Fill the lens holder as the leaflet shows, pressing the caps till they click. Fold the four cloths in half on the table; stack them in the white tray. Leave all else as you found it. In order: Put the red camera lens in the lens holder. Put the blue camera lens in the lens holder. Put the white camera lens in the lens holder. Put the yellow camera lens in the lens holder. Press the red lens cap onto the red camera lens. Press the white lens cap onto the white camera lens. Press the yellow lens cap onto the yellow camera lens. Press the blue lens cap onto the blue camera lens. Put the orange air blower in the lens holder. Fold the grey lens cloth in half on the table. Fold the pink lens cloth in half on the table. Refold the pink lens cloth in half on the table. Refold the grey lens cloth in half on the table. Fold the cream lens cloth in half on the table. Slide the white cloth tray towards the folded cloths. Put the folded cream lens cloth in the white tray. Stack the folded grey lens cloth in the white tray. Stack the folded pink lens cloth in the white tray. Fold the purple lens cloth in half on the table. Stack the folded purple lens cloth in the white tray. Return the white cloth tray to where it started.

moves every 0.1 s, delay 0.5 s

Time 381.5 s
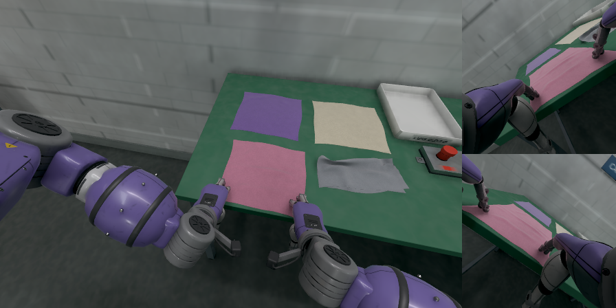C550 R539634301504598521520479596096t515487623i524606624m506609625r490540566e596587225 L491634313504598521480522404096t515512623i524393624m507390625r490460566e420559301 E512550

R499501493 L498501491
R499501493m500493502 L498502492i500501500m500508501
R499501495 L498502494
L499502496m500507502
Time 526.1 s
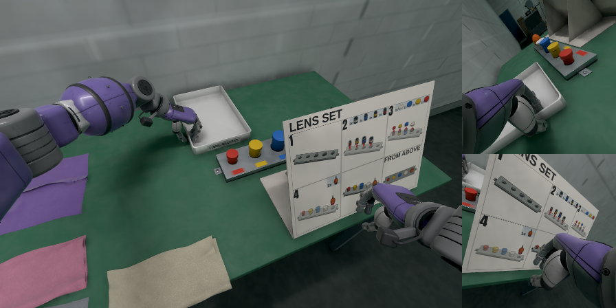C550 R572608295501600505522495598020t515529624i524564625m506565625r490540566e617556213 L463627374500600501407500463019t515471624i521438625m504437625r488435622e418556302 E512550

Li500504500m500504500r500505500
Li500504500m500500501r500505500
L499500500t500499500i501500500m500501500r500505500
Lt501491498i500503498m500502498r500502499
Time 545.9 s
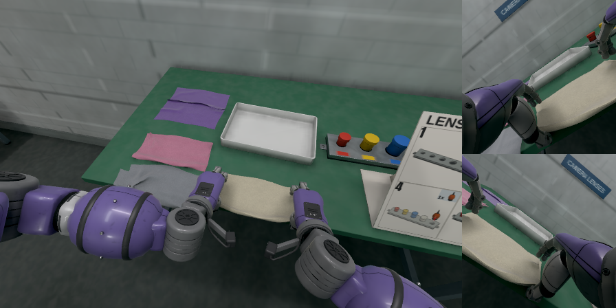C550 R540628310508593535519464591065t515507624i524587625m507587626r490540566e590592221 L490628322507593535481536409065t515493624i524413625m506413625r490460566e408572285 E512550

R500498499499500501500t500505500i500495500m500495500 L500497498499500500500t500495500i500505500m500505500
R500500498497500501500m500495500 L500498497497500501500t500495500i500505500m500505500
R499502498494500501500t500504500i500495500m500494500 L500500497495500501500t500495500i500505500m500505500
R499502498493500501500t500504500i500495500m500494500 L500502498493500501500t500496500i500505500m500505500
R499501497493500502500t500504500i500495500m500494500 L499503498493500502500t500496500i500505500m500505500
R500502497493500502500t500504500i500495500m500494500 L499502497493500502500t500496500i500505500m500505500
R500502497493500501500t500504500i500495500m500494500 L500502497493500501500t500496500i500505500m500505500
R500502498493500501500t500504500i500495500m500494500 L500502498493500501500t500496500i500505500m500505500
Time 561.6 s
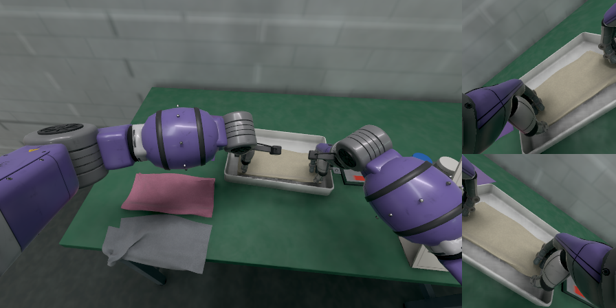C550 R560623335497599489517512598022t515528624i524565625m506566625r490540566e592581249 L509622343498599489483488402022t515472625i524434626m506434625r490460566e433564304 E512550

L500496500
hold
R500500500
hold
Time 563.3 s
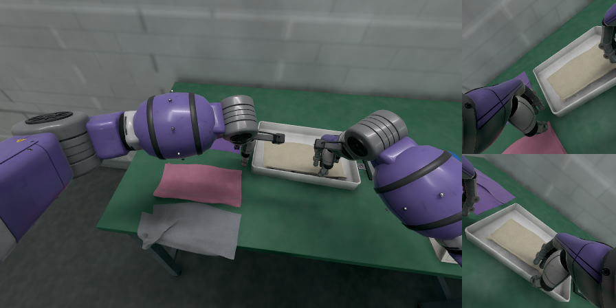C550 R560615333497599488517512598022t515528624i524565625m506566625r490540566e592579250 L508615342498599488483487402022t515472625i524434626m506434625r490460566e431560305 E512550

B475532512
B478529510
B481525509
B484520507
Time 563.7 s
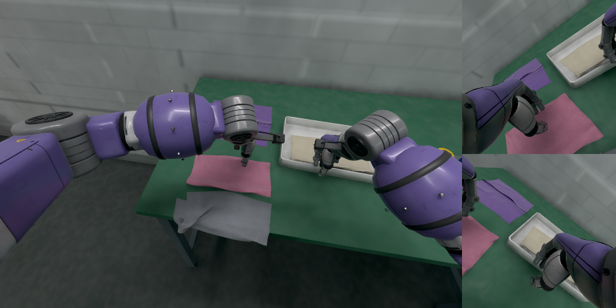C550 R560615334498599488517512598022t515528624i524565625m506566625r490540566e593579250 L509614342498599488483488402022t515472625i524434626m506434625r490460566e432560305 E512550

B487516506
B491511504
B496506502
hold
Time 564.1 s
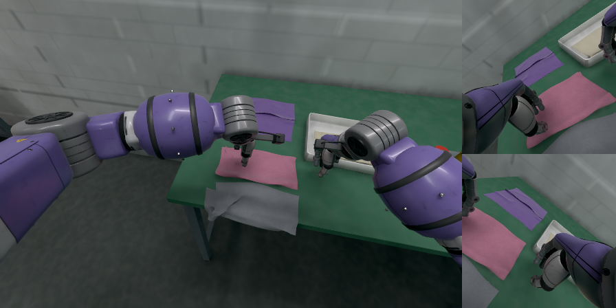C550 R560615334498599489517512598022t515528624i524565625m506566625r490540566e593579251 L509614342498599488483488402022t515472625i524434626m506434625r490460566e432560305 E512550

hold
hold
hold
hold
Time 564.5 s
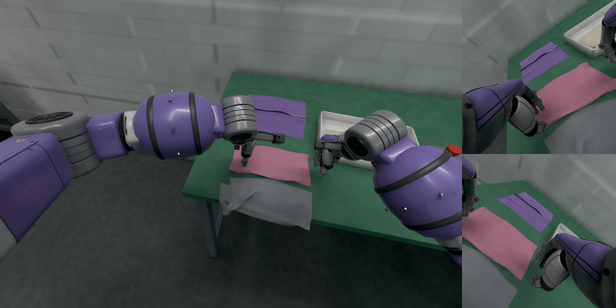C550 R560615334498599489517512598022t515528624i524565625m506566625r490540566e593579251 L509614343498599488483488402022t515472625i524434626m506434625r490460566e432560305 E512550

hold
hold
R497501493503500499500t500496500i500504500m500504500 L493502491t500503500i500497500m500497500
R494503487506500499500t500490500i500510500m500509500 L485505482501501500500t500509500i500491500m500491500
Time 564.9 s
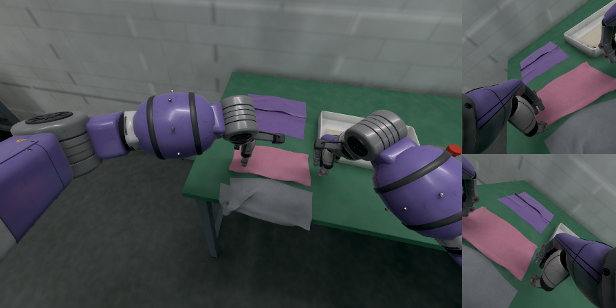C550 R560615334497599488517512598022t515528624i524565625m506566625r490540566e593579250 L509614342498599488483488402022t515472625i524434626m506434625r490460566e432560305 E512550

R492504484507501499500t500485500i500515500m500514500 L481507478t500514500i500486500m500486500
R492503484507501499500t500483500i500517500m500517500 L481507478501501500500t500516500i500484500m500484501
R493504485507500498500t500487500i500513500m500513500 L482506479502501500500m500489500
R493505484507500498500 L482507479502502500500
R493504483507501499500 L482507480
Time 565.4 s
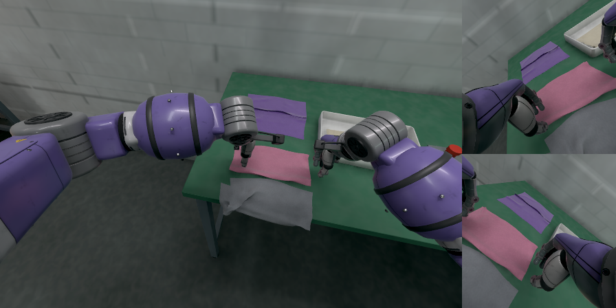C550 R559615332498600491517509598025t515527624i524567625m506567625r490540566e594580247 L506615340498599488483488402025t515473625i524433626m506433625r490460566e428561303 E512550

R494504483506501499500 L482508480501501500500e480499489
R494504484506500499500 L481507479501501500500e479498489
R493504485507500499500 L483507481e481499488
R493505483508501498500 L489510489500501500500e489502491
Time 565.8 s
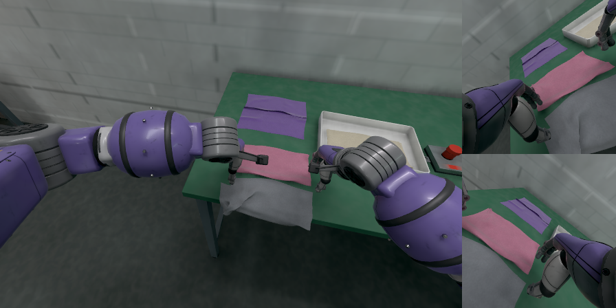C550 R556617326501600502518498598061t515509624i524585625m507585625r490540566e595583239 L499618331498600491481491402058t515489625i524416626m506416625r490460566e418563299 E512550

R493505482508501498500 L496512497e496503495
R492506481508501498500 L499513499e500505498
R492505480509501498500 L500512500
R492506480509500498500 L500510500
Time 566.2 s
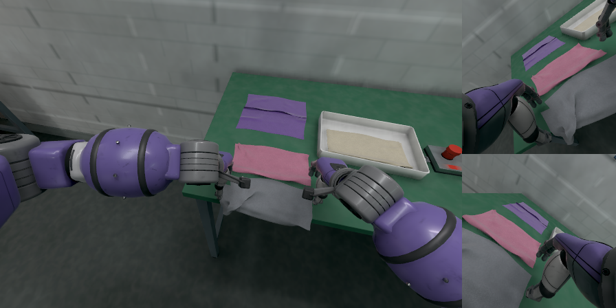C550 R553619318502599514519486597064t515507624i524587625m507587625r490540566e596585230 L490621321498600493479493402060t515491625i524416626m506416625r490460566e410563294 E512550

R492506481509500498500 L500508500
R492506481509501498500 L500508500
R492505483508501499500e496502480 L500507501
R495503489505500499500 L501504504
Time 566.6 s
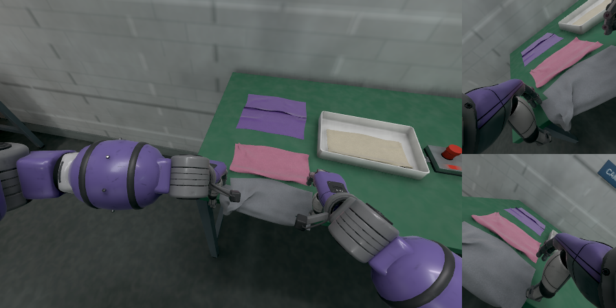C550 R550620310506596526520473594065t515507624i524587625m507587625r490540566e595588220 L489627320498600493479493403060t515491625i524416626m506416625r490460566e409565292 E512550

L502503507
L503502510i500498500
L503502511i501494500
L503502511i501492500
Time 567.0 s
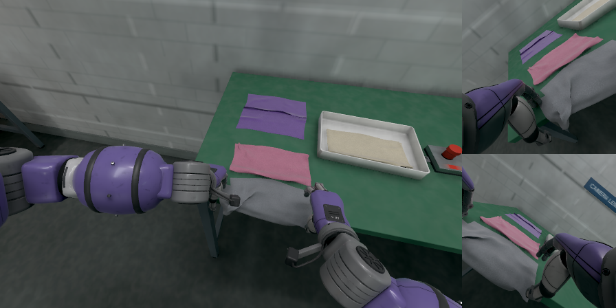C550 R547622304508592537520462590065t515507624i524587625m507587625r490540566e593589210 L489629320498600493479493403060t515491625i524416626m506416625r490460566e410566292 E512550

L503502511i501490500
L503502511i501490500
L503501510i501489500
L502496507i501489500
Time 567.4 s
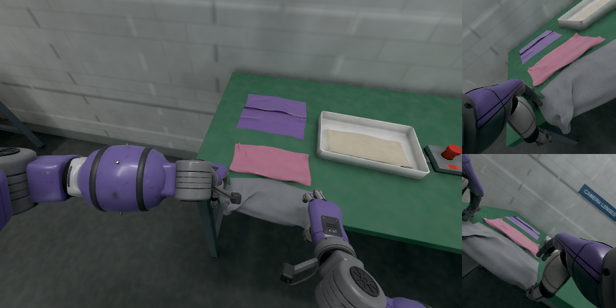C550 R546623302509591540519459589065t515507624i524587625m507587625r490540566e593589209 L490630324498600493479493403057t515491625i523422625m506416625r490460566e411566293 E512550

L502490503i501490500
L503486501i500499500e501493505
L502487500i499505500e501493505
L501492500i499506500
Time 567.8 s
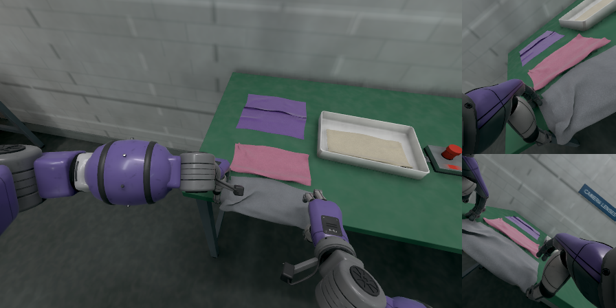C550 R546623302509591540519459589065t515507624i524587625m507587625r490540566e593589209 L491630328498600493478493403058t515491625i524420625m506416625r490460566e413566294 E512550

hold
hold
L500500500
R500501500 L502500499i500501500
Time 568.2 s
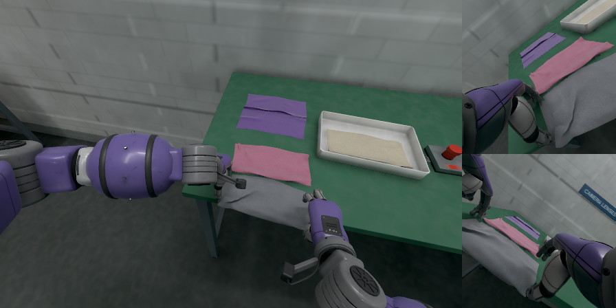C550 R546623302509591540519459589065t515507624i524587625m507587625r490540566e593589209 L492625329498600493479493403063t515491625i524410625m506416625r490460566e413564296 E512550

R499504500501500500500 L507501495
R499508499502500500500 L513502491
R499510498503500499500 L516503489
R500511499503500499500 L516503489
R500511499503500500500 L516502488
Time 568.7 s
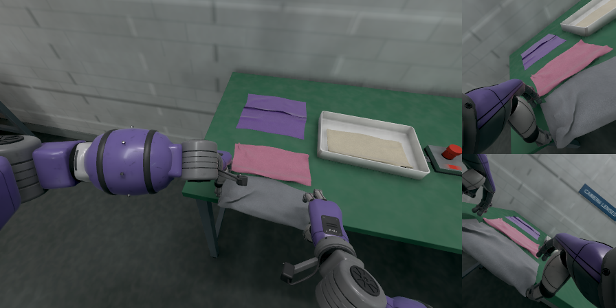C550 R546623302509591540519459589065t515507624i524587625m507587625r490540566e593589209 L492624328498600493479493403060t515491625i524415625m506416625r490460566e413563296 E512550

R500510499503500500500 L515502489
R499509499504500499500 L509504493
R499509499504500499500 L503506498
R499508499504500499500 L500507500
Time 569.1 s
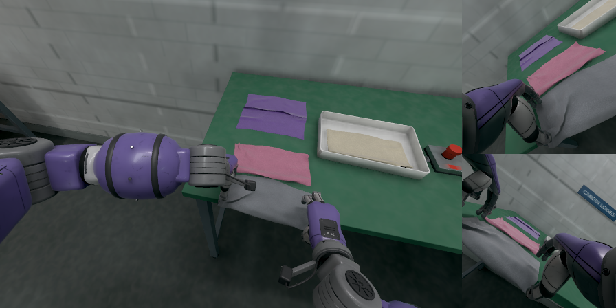C550 R546627302510590543519456588065t515507624i524587625m507587625r490540566e591590207 L498625324498600493479493403060t515491625i524416625m506416625r490460566e419567297 E512550

R500508500504500499500 L499506500e500499500
R500509500504500499500 L499506500
R500508500503500500500 L499506500
R501505501502500500500 L497505499
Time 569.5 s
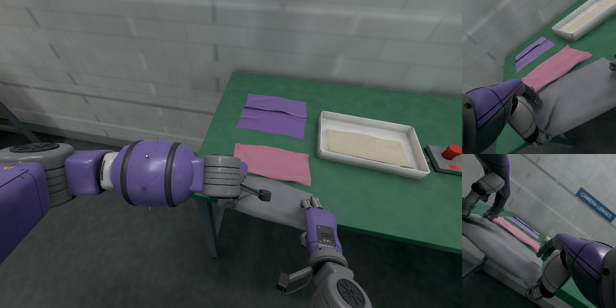C550 R545630302510587548518451585065t515507624i524587625m507587625r490540566e590591204 L502626321498600493479493403060t515491625i524416625m506416625r490460566e422569297 E512550

R502502504 L495501500
R501501506 L494501500
R500500507 L493501500
R501500506 L492501500i500500501
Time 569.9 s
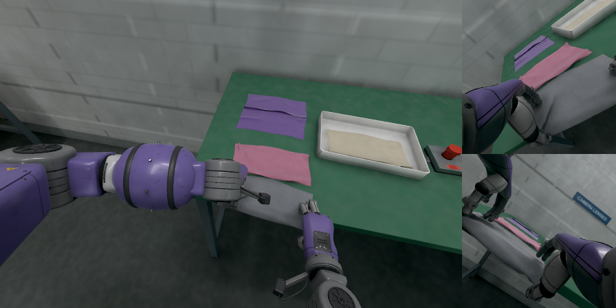C550 R545634302511584552518446583065t515507624i524587625m507587625r490540566e588592203 L502629321498600493479493403060t515491625i524416625m506416625r490460566e422570296 E512550

R502501506 L493501500
R502501506 L493501500m500500501
R501501507e502500508 L492501501
R501500508 L494496501
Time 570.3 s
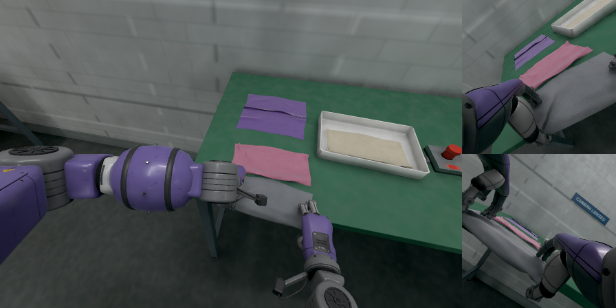C550 R546635304511584553518445582065t515507624i524587625m507587625r490540566e587592204 L500630321498600493478493403060t515491625i524416625m506416625r490460566e420569296 E512550

R502499509 L496491500
R503499509 L498487500
R503500509 L498487499i500500499m500500499
R501500506 L499492499
